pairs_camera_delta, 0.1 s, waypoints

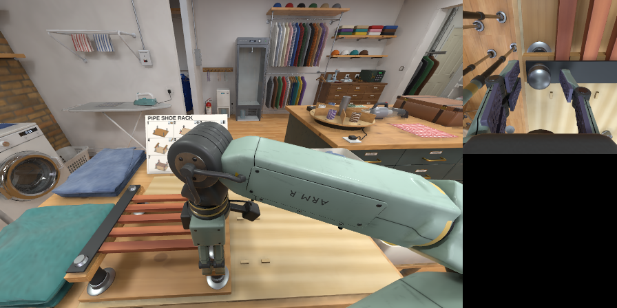R -37 208 334, 0 85 52, -3 -52 85, 55. Base. Camera 510, 0 -85 -52

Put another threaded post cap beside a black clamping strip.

position x=+0 y=-9 z=-5 rotation rx=-0.2 ry=-0.5 rz=-0.2 grip=-1 | base forward=+0 left=+0 turn_left=+0.0
